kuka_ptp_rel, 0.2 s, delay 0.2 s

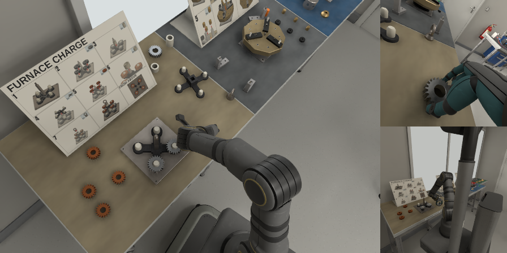R joints 44 28 20 115 114 -55 -28, 372 -283 14, 19 -14 -97, -59 -81 0, 35, tips 13 6 104, 13 70 105, 5 36 61. Torso joints 530. Base. Camera 290 110 912, 14 -39 -91, -83 -55 10

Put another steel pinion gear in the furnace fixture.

PTP_REL {A1 -0.40, A2 -0.07, A3 1.61, A4 -5.06, A5 1.63, A6 -1.71, A7 -6.72}
GRIP(19.6)
SET_thumb({thumb_x -0.9, thumb_y 2.2, thumb_z -0.9})
SET_index({index_x -0.1, index_y -2.6, index_z -1.1})
SET_middle({middle_x 0.0, middle_y 0.0, middle_z -1.2})
